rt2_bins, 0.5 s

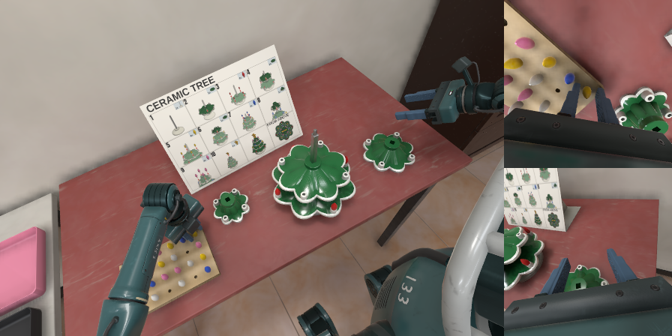R 470 -309 951, 74 42 -53, 49 -87 -1, 65. L 484 354 834, 0 0 -100, 50 -87 0, 28. Base. Camera 128 231 1518, 56 -13 -82, -43 -89 -15

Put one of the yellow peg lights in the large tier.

0 128 126 127 128 128 129 105 128 128 126 128 128 128 190 128 128 128
